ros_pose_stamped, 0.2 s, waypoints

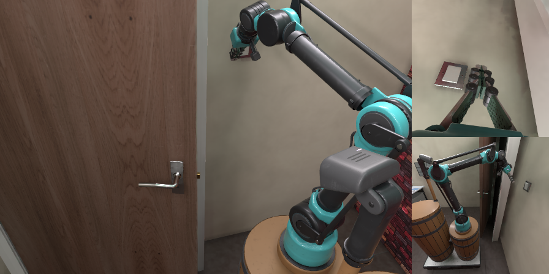R 733 78 1269, 62 0 -79, 0 100 0, 0. Camera -393 511 1842, 75 -22 -62, -27 -96 1
pose: {position: {x: 0.7329, y: 0.0780, z: 1.2691}, orientation: {x: 0.000, y: 0.946, z: 0.000, w: 0.325}}
gripper: {position: 0.0000}

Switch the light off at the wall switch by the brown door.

pose: {position: {x: 0.7364, y: 0.0699, z: 1.2690}, orientation: {x: 0.000, y: 0.946, z: 0.000, w: 0.325}}
